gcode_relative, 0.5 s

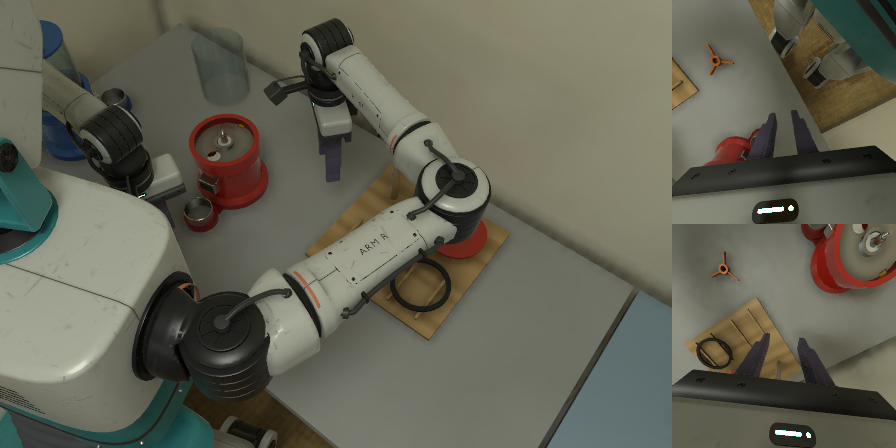R 509 -183 155, 0 0 -100, 85 52 1, 52. L 272 31 136, 0 0 -100, -75 67 0, 28. Base. Camera -147 -428 996, 53 19 -83, 33 -94 0

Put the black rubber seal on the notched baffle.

T1 G91 G1 X-39.8 Y-100.7 Z-36.0
